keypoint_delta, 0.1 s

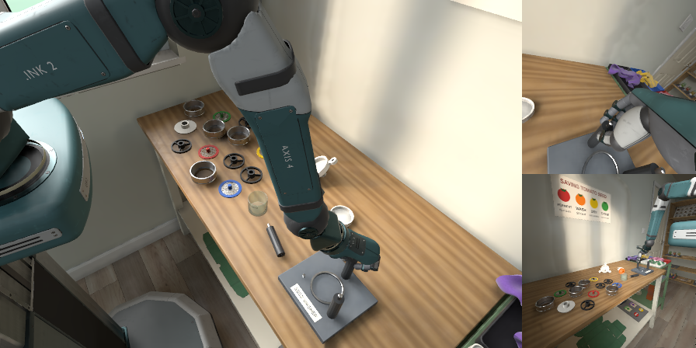R 204 617 333, 7 97 22, 96 0 -29, 12, tips 15 34 124, 23 60 125, 3 61 125. Camera 718, 0 72 69, 100 0 0

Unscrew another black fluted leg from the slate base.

R500499500511501496489501503t506539479i497474487m502485493
